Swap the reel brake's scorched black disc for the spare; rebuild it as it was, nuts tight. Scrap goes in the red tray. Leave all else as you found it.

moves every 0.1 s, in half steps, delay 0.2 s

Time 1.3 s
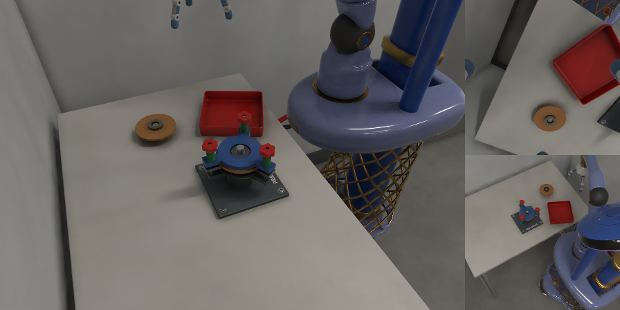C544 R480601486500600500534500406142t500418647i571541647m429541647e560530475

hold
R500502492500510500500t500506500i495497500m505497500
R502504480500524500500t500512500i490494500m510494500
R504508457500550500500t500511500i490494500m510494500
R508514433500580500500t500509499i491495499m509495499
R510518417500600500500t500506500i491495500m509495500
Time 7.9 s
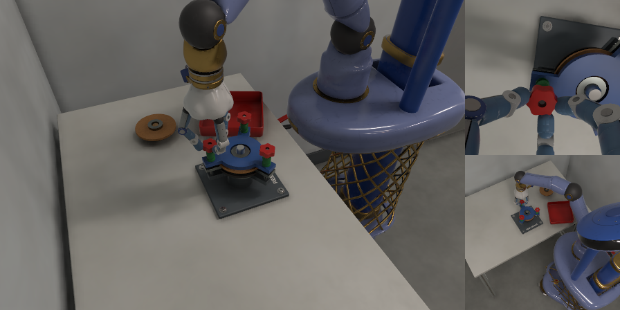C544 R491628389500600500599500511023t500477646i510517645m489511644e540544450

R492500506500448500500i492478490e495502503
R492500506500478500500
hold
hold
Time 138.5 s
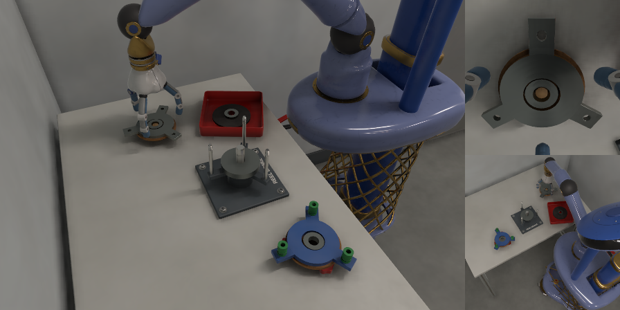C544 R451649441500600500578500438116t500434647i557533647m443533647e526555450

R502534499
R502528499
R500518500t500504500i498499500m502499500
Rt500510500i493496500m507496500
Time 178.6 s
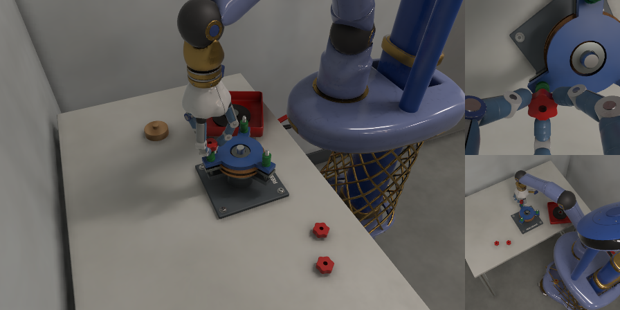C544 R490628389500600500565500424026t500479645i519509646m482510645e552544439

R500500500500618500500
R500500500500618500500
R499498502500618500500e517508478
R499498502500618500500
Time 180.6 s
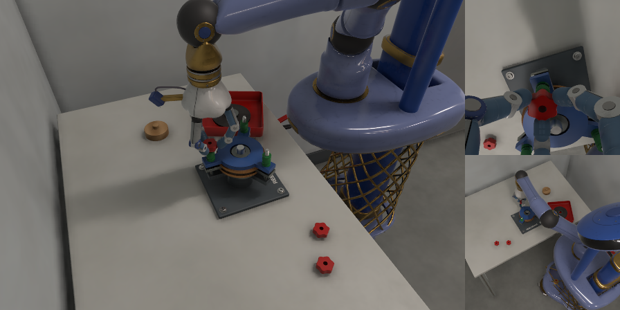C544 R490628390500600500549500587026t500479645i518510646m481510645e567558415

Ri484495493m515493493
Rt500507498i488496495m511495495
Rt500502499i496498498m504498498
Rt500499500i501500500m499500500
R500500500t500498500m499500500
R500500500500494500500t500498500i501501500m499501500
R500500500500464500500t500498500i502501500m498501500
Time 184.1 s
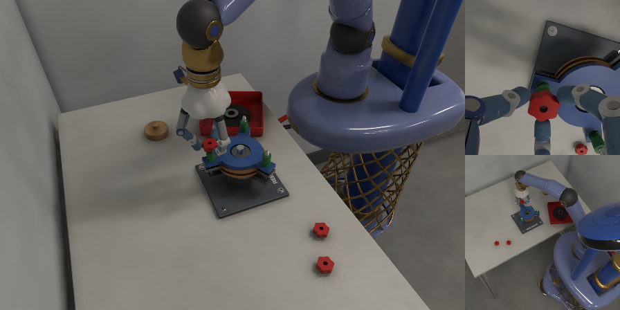C544 R490628390500600500598500520031t500478647i521512646m480512647e547543443

R500500500500506500500t500506498i493496497m507496497
R499500502500538500500t500511495i486492493m513492493
R499500502500574500500t500513494i484491492m516491492
R502498501500598500500t500511496i486493494m513492494
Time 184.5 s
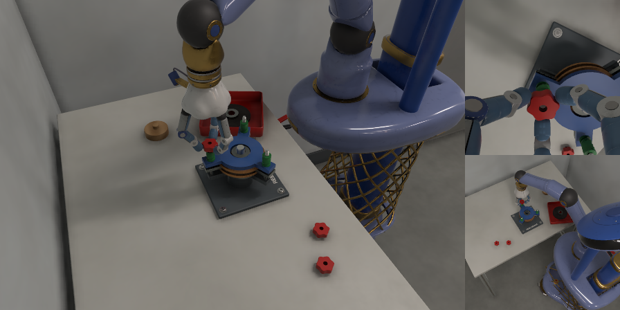C544 R490628390500600500597500526029t500479646i520511646m481511646e548543442

R502498501500610500500t500511495i485492493m515491492
R500498500500616500500i485493493
R500498500500618500500e517504480
R500498500500618500500
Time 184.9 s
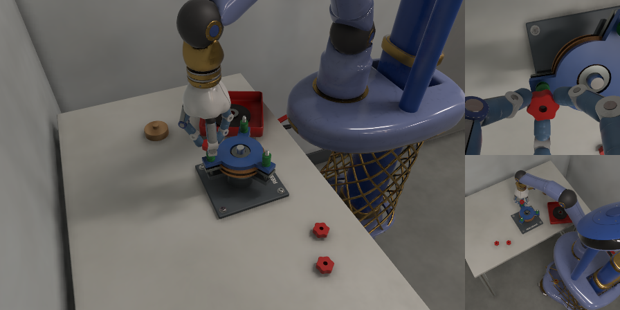C544 R490628390500600500591500459026t500480646i519510646m482510646e550543440

R500498500500618500500
R500498500500618500500
R500498500500618500500e517508480
R501500498500618500500
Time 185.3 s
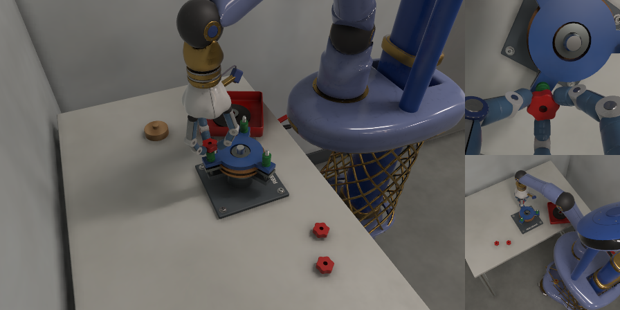C544 R490628390500600500525500403026t500480646i519510646m482510646e553544437

R501500498500618500500
R500498500500616500500
R500498500500616500500e518510476
R498500499500618500500
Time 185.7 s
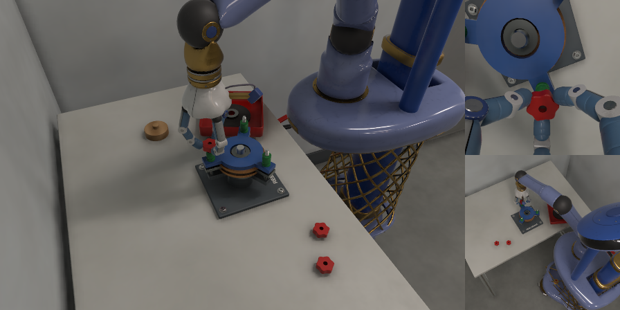C544 R490628389500600500440500420026t500479646i519510646m482510646e557546432

R498500499500618500500
R500500500500618500500
R500500500500618500500
R500500500500618500500e519518472
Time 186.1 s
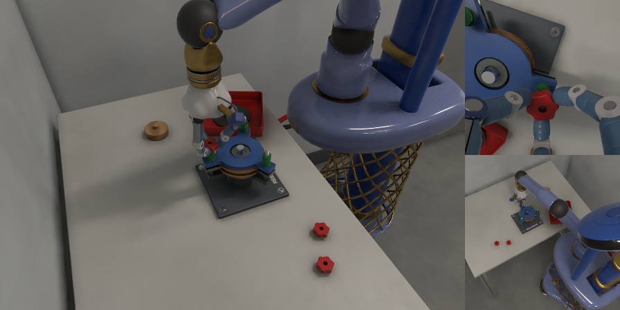C544 R490628389500600500400500497026t500479646i519510645m482510646e560548427

R500498500502616501500
R500498500502616501500t500512495i485494493m515492493
R500500500500618500500
R500500500500618500500e514524473
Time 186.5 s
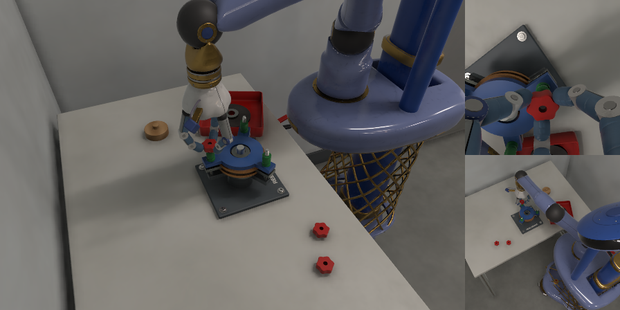C544 R490628389500600500435500576026t500480646i519510646m482510646e563552422

R499498502500616500500
R500498500500604500500
R500500500500588500500
R500500500502552501500
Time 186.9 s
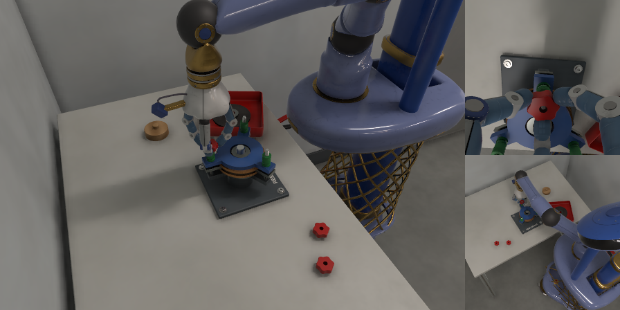C544 R490628389500600500518500598026t500480646i519510646m481510646e566557417

hold
R502498501500502500500t500509496i487495495m513493494
Rt500507497i489497496m510494495
Rt500505498i492498497m508495497
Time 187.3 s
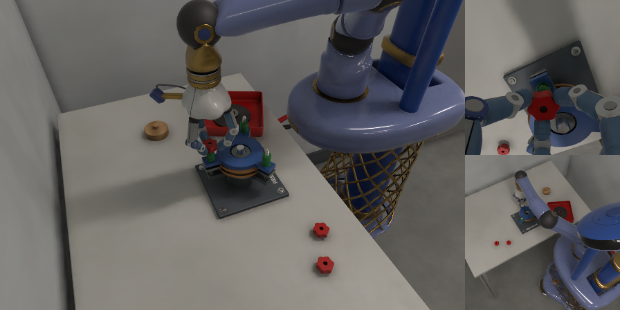C544 R490628389500600501556500583026t500480646i519510646m481510646e567559414

Rt500502499i497499499m503498499
Rt500500499i500500499m499500500
R499500502t500499500i501500500m499501500
R499500502500496500500t500499500i501501500m498501500
R500500500500470500500t500498500i501501500m498501500
R500500500500440500500t500494500i504503500m496503500e497492510
R499498502500414500500i504503500
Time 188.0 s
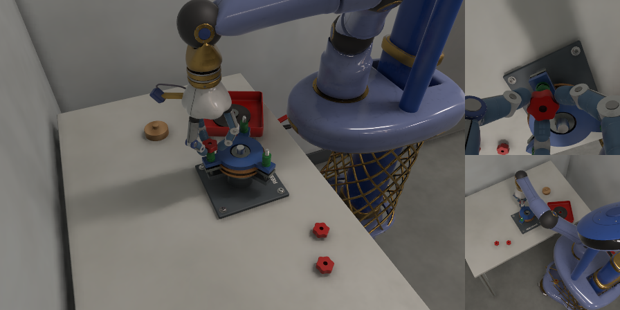C544 R490628390500600500555500583030t500478646i521511646m480511646e567559415

R500500500500394500500m497502500
R500498500500386500500t500498500
R499498502500384500500e489478522
R499498502500384500500
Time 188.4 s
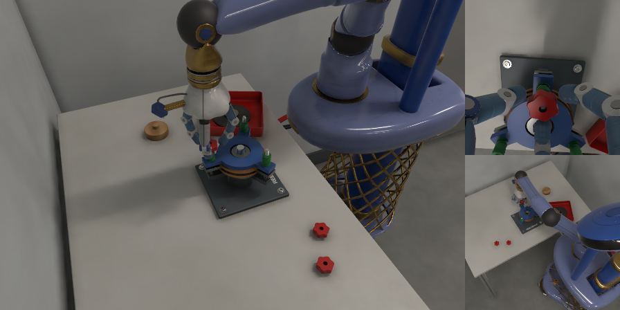C544 R490628390500600500497500600040t500472646i525514646m476514646e565555418

R500500500500384500500
R500500500498384499500
R500500500498384499500e487486523
R500498500500384500500
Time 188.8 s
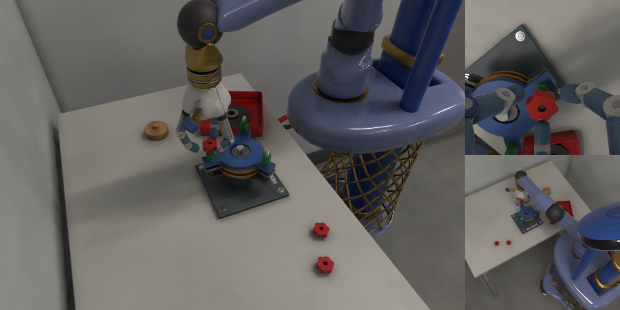C544 R490628390500600501421499561042t500471646i525514646m475514646e563551424

R500498500500384500500
R500500500500384500500
R500500500500384500500
R500500500500384500500e487494515
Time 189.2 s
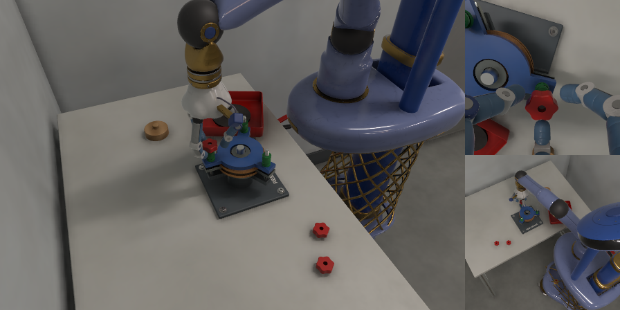C544 R490628389500600500403500477042t500471646i525514646m475514646e559547429

R500498500500388500500t500502500i499499500m502499500
R502500501500404500500t500507500i494497500m507496500
R499500502500426500500t500510500i491495500m509495500
R500500500500460500500t500503499i496498499m505498498
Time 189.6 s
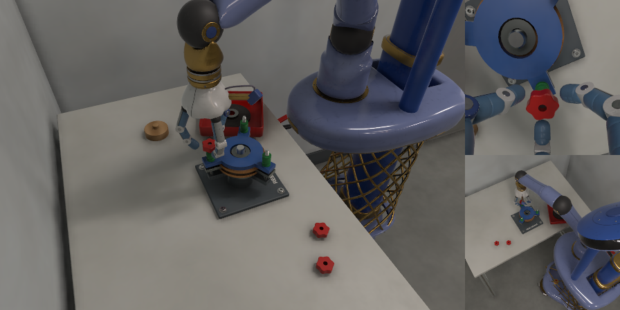C544 R490628389500600499455499411041t500472646i525514646m475514646e556546433

R501500498500488500500t500507497i490495496m510494495
R500500500t500511495i486491493m515492492
R500498500500504500500t500510496i489493494m513493494
R500498500500530500500i490493495m512494495
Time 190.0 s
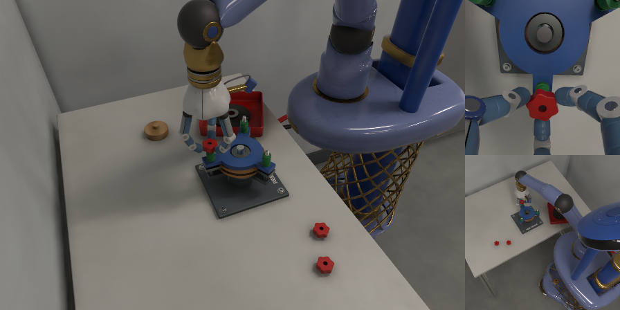C544 R490628389500600500488500401028t500477646i519511646m481510646e555545435

R500498500500560500500i489493495
R502498501500588500500t500510496
R502498501500606500500t500511495i486492493m513492493e517508478
R502498501500614500500
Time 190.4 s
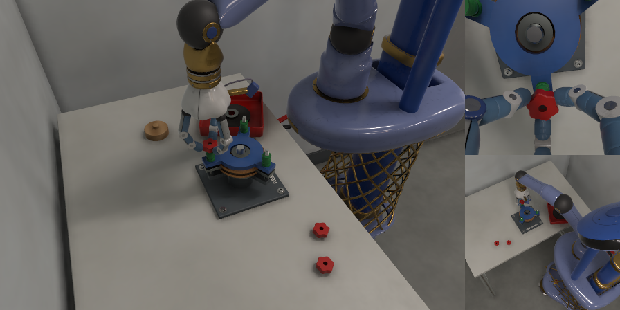C544 R490628389500600500466500406027t500478646i519510645m483510646e555545434

R500498500500616500500m513491493
R500498500500616500500
R500498500500616500500e516514476
R500498500500616500500
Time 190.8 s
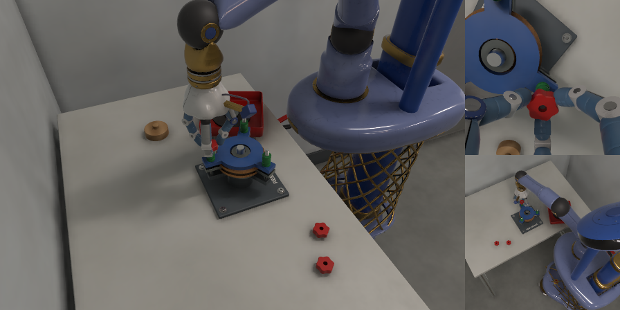C544 R490628389500600500407500462026t500478645i519511645m483510646e559547430

R500498500500616500500
R500498500500616500500
R501498498500616500500e517520472
R500498500500616500500
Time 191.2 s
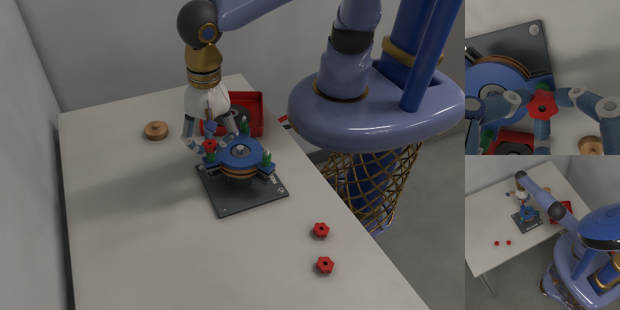C544 R490628390500600500412500548026t500478646i518510645m483510646e562550425

R500498500500616500500
R498498499500616500500
R498498499502614501500e513526472
R498498499502598501500
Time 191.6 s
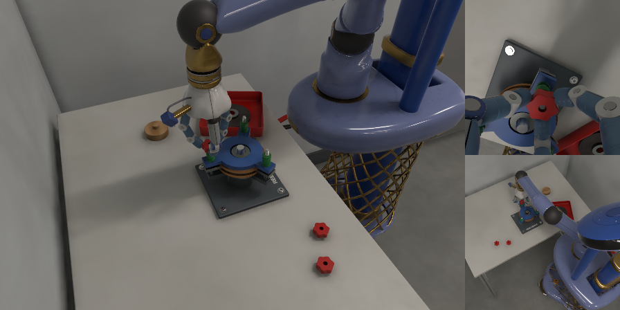C544 R490628390500600500481500598026t500478645i518511645m483510646e565554419

R498498499500574500500
R498498499499542502500
Ri487491493m512490493
hold
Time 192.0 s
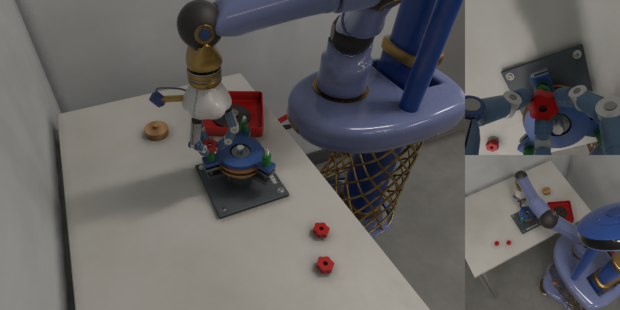C544 R490628390500600500551500586026t500479645i519511645m483510646e567559415

R498498501
Rt500508497i490493495m509492495
Rt500503499i497498499m503497499
Rt500499500i501500500m500501500
Rt500499500i501501500m499501500
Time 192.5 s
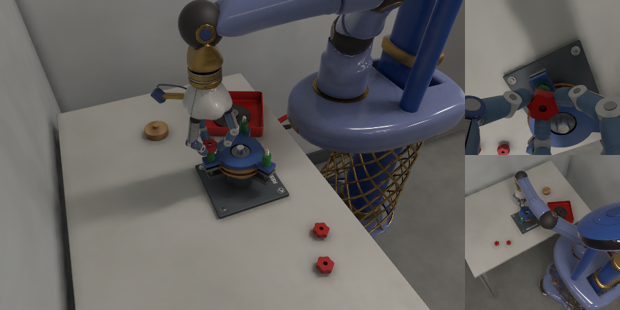C544 R490628390500600500557500582028t500478646i519511646m482511646e568559414

R499500502t500498500i501501500m499501500
Rt500498500i502501500m499500500
R500498500t500497500i503501500m497501500
R500488500
R500476500
R502468501500498500500t500498500i502501500m497502500
R502468499500492500500
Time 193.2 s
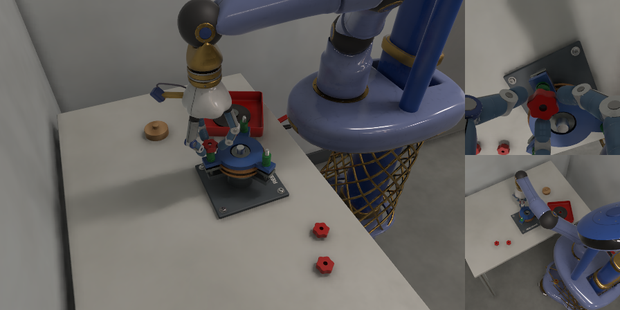C544 R490627390500600500556500583035t500474646i523513646m479513646e568559415

R515478486501478498500t500498501
R530490471501462498500e516496501
R550496452500442500500m499500500e529494500
R567500439500426500500i501501501e536490505
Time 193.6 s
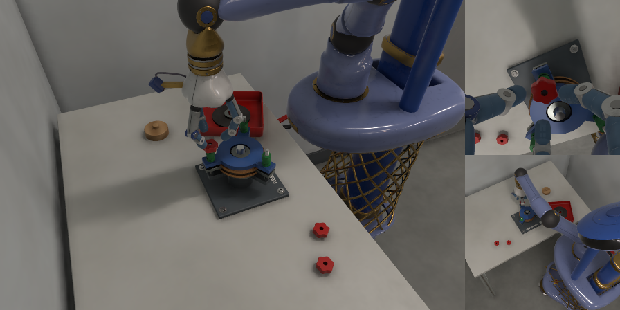C544 R492621388500600500549500587040t500472646i524514646m476514647e568556416

R573500432500418500500e534490506
R574500428500414500500e530492505
R576500429500414500500e524494503
R575500431499414498500e521498500
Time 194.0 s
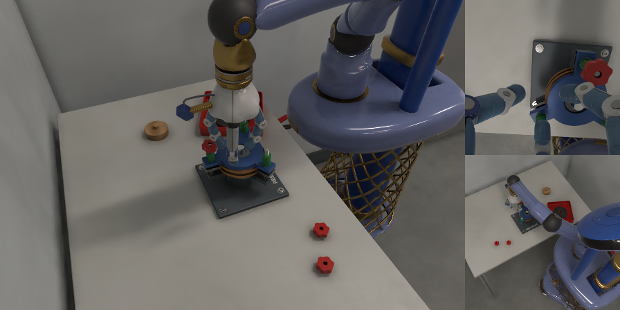C544 R505621376499600501499499600042t500471647i525514647m475514647e575555417

R575498431499414498500
R576498429500414500500
R576504429500410500500
R573514432499406498500
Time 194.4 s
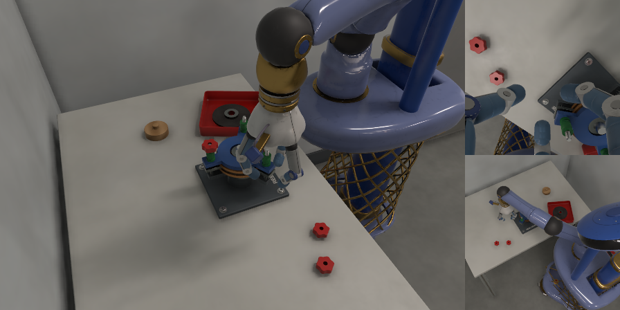C544 R521621360500600500438499578042t500471647i525515647m475514647e580554417

R565530438499400498500
R555548448498396499500e508524481
R543570461498396499500
R529584473501398498500
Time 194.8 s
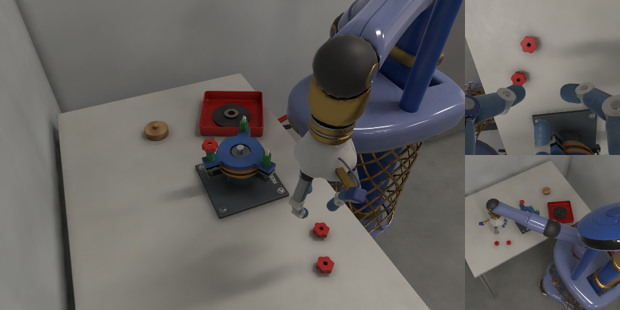C544 R537624346499600500402499517042t500471647i525515647m475514647e581558414

R514582488501414498500
R505572497498434499500
R502556501498458499500
R499540502498478499500
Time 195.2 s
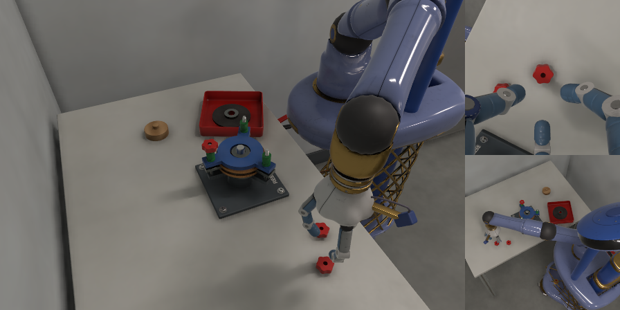C544 R545641339500600501416500446042t500471647i525515647m475514647e581563410

R500530500
R500524500
R500514500500500500500
hold
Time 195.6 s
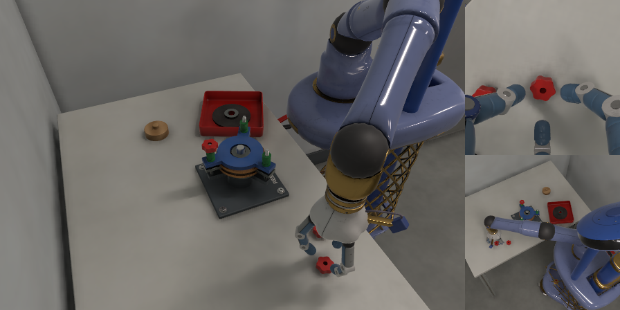C544 R545651339500600500429500430042t500471647i525515647m475514647e580565409

hold
R500506500500510500500
R501514498500522500500
R501520498500528500500e511514491
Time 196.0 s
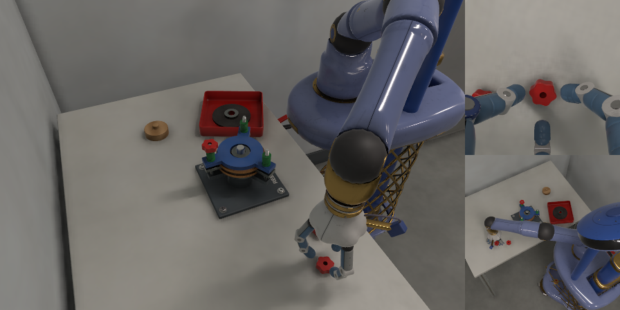C544 R545653339500600500429500430042t500471647i525515647m475514647e580566408

R501524498500526500500t500503500i497498500m502499500
R500522500500516500500t500509500i492495500m507496500
R500516500t500502499i497498499m502499499
R500508500t500506498i492495497m508496497
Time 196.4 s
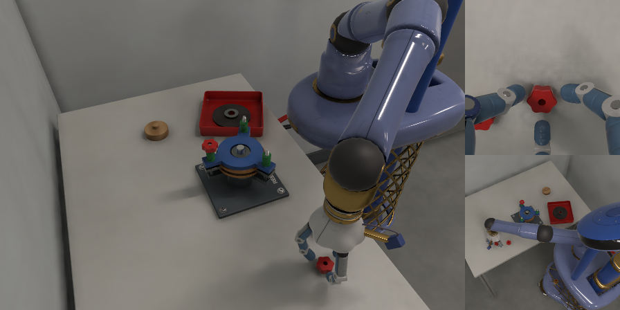C544 R545657339500600500417500444041t500472647i525514647m475514647e582569406

Rt500504500i496498500m503498500
Rt500503501i499500501m500500501
R499496502t500502499i496498498m503498499
R499488502t500507496i489494494m510494495
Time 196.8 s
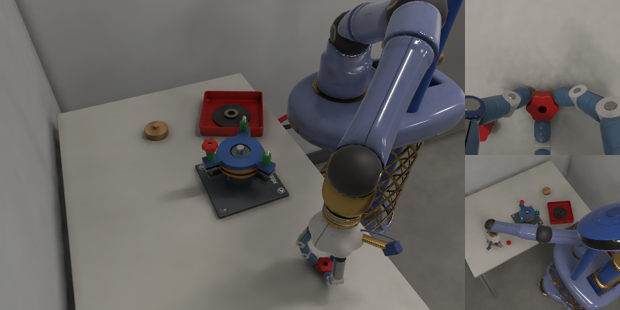C544 R545660339500600500416500446029t500478646i519511646m480511646e582569406

R499478502t500511494i484490491m516491492
R500472500i486492493
R500472500m514492493
R500482500
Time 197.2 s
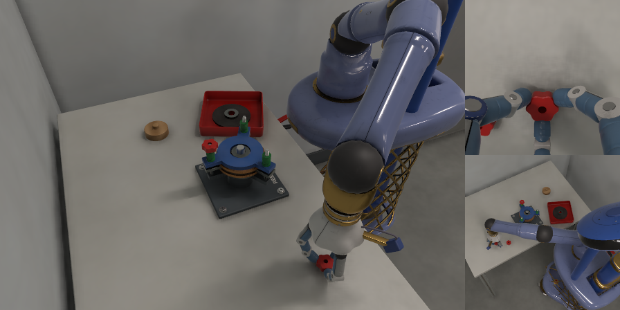C544 R545657339500600500416500446027t500479646i518510646m481511646e582568407

hold
hold
hold
R499488502500490500500
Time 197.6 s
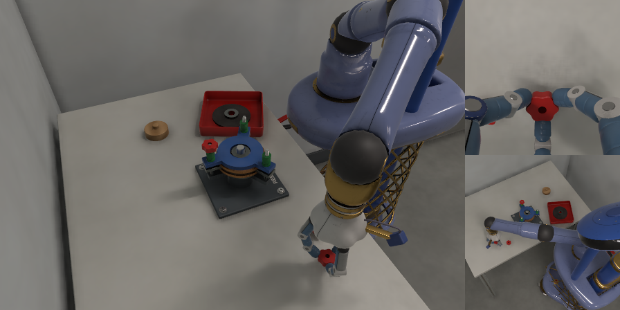C544 R545653339500600500416500446026t500479646i518510645m481511646e582567407

R500470500500478500500
R500444500500456500500
R499422502500436500500
R494406513500416500500
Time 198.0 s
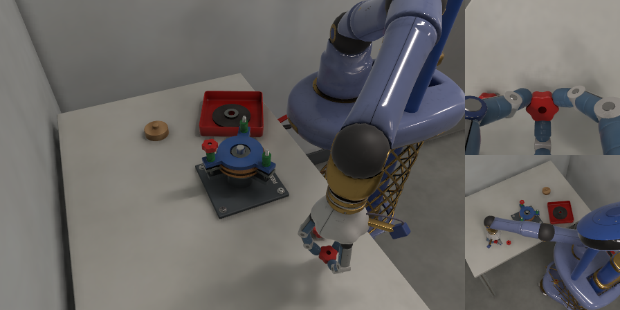C544 R545649339500600500423500436026t500479646i518510645m481511646e581565408

R488402526500402500500e483458535
R476414545500394500500
R466434565502392501500
R459458582502396501500
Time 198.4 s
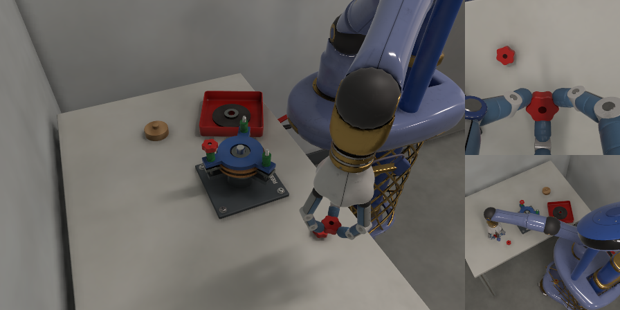C544 R543629343500600499480499402026t500479646i518510645m481511646e578557415

R456480591502402501500
R456492597502408499500
R455498599502412499500m513490492
R453500599502414501500e489464564
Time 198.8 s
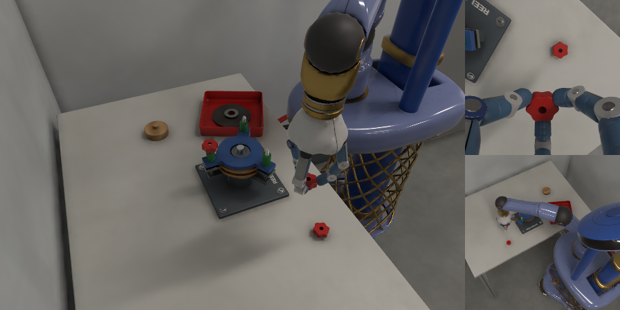C544 R534621361500600499554499416026t500479646i518510645m481511646e573544429

R453500599502414501500
R453500599502414501500
R452500598502414501500
R454500597502414501500
